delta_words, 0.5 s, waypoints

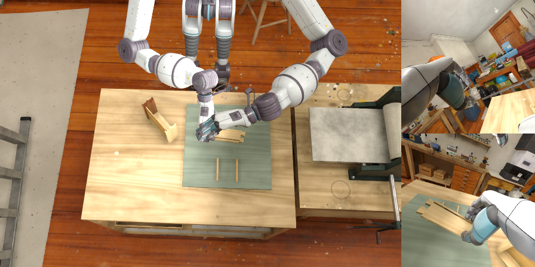R 29 1501 565, 20 97 -17, -27 -12 -96, 38, tips 21 27 153, 30 84 154, 6 88 155. L -2 1266 467, -64 71 -29, 65 71 29, 37, tips 21 -29 153, 30 -86 155, 6 -87 154. Base. Camera 1636, -2 94 35, 100 2 0

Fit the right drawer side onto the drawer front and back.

R left 102 up 72 away 33 tipnear 17 cw 18 tipright 23 close 15t502522495i500489497m500491497 L left 4 down 2 away 6 tipnear 3 cw 1 close 1t500500500i500500500m500500500 B500500500
